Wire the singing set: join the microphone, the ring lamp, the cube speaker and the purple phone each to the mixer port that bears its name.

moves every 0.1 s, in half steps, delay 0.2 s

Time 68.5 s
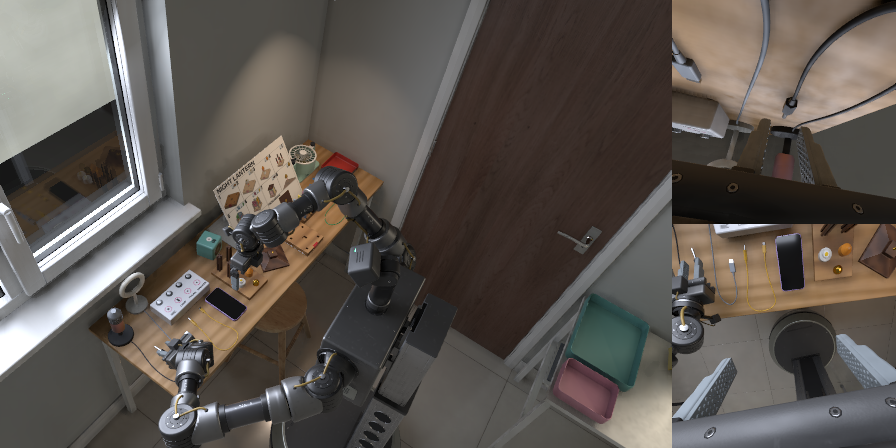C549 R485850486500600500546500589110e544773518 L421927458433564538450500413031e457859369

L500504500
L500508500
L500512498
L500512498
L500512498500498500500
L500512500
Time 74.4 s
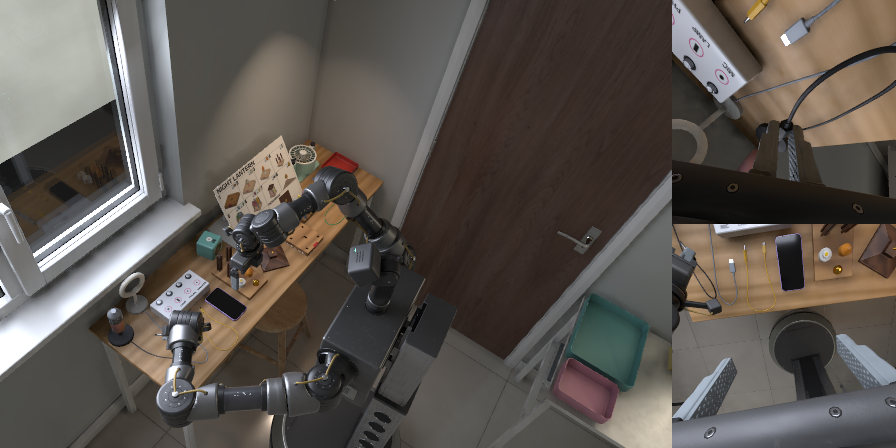C549 R485850486500600500546500589110e544773518 L423915465456584531510538408012e452850383

L504490521514476474500
L502492519513476476500
L502492519513476476500e499492514
L500492518513476476500
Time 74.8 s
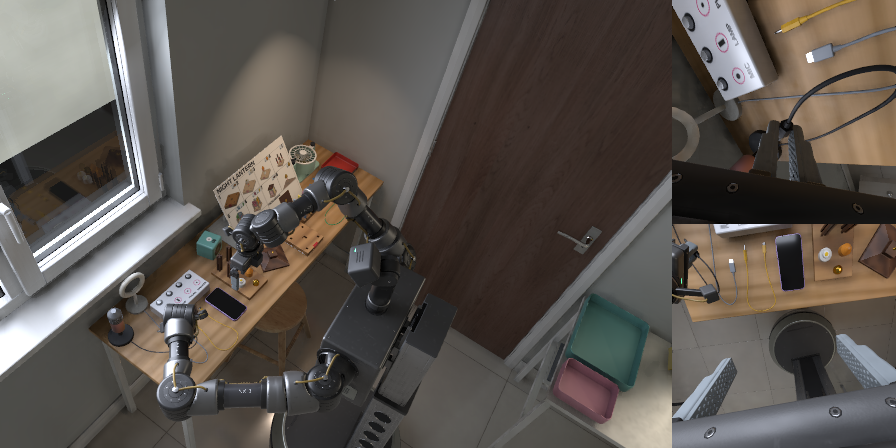C549 R485850486500600500546500589110e544773518 L424913469466588532531543415012e452849387

L500490520513476476500
L498492518513478476500
L496490520513478476500
L496490520513478476500
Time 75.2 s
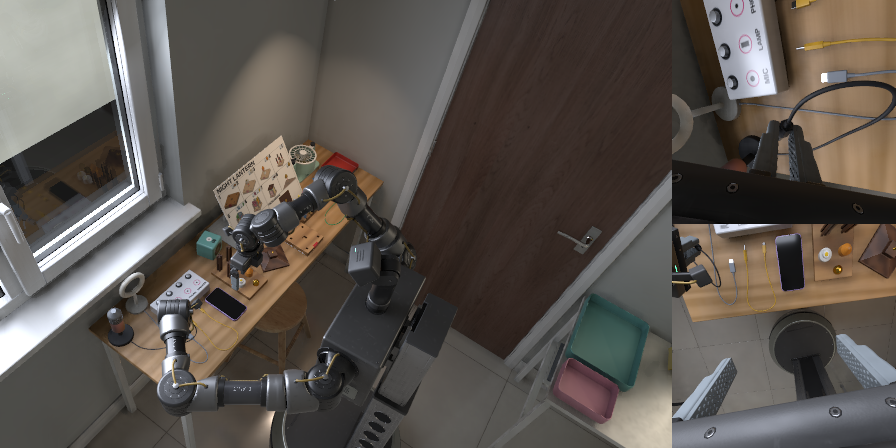C549 R485850486500600500546500589110e543772519 L424911473475590536551544426012e452848389

L496492520513478476500
L496492520513478478500
L494494519513478478500
L493492521513478478500
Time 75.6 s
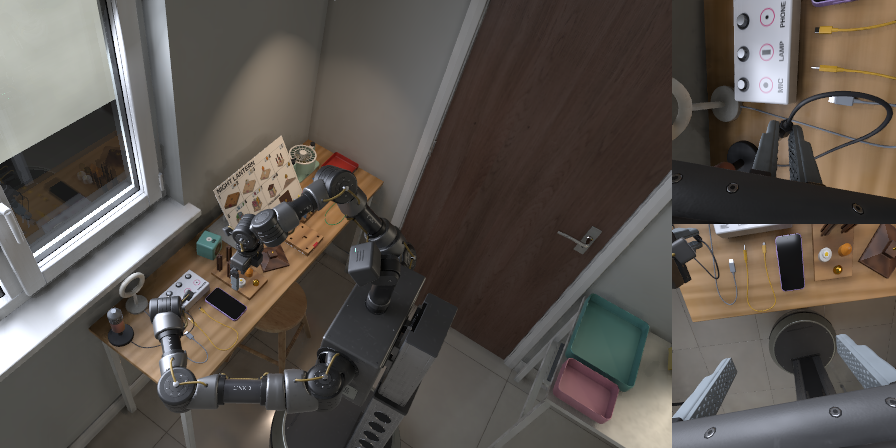C549 R485850486500600500546500589110e543772519 L423910477484590541569540439012e452849391

L493492521513478476500
L493492523513478476500
L493494521513478476500
L493494523513478476500
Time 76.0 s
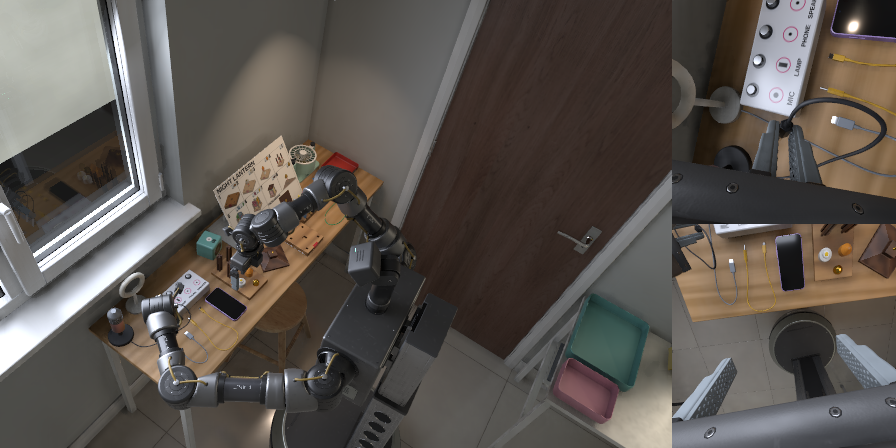C549 R485850486500600500546500589110e543772519 L421908481491588547583533454012e452851394

L493496523513478478500
L495494525513476478500
L495496523513478478500
L495500523513478476500
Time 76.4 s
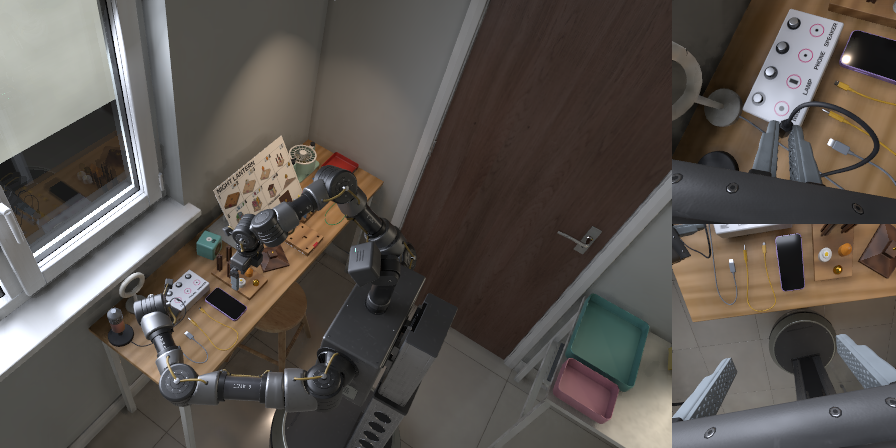C549 R485850486500600500546500589110e543772519 L420908486497584554593522470012e452853396

L495508523513478476500
L495516523513478478500
L497522522510482482500
L498520518507486485500
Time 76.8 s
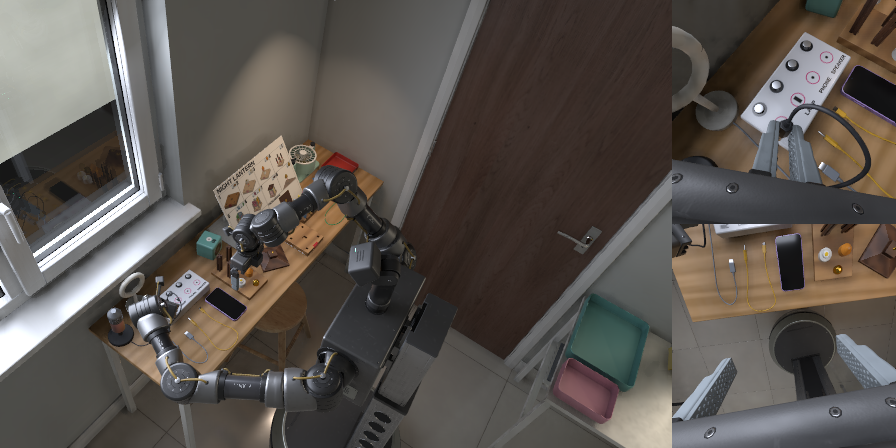C549 R485850486500600500546500589110e543772519 L419909490502579561599508486012e452857399

L497514514506488489500
hold
L500502502
hold
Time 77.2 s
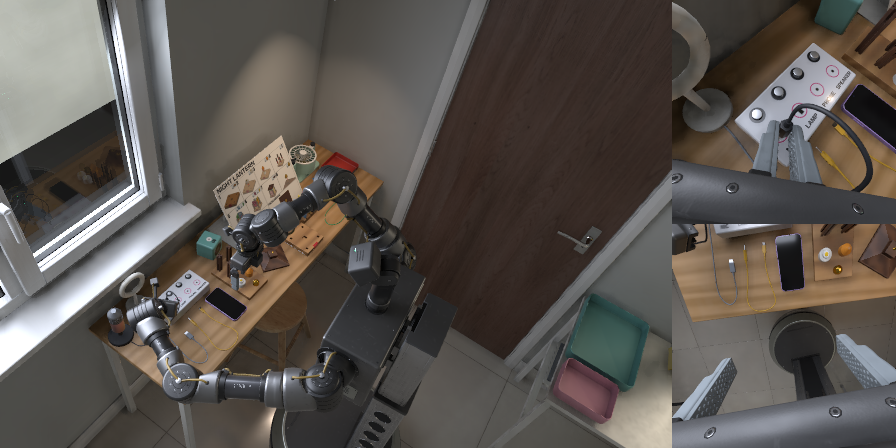C549 R485850486500600500546500589110e543772519 L418912493503576564600501495012e453861400

hold
L502502500502500498500
L502502502506500499500
L502504502510500500500
L500504502512500501500
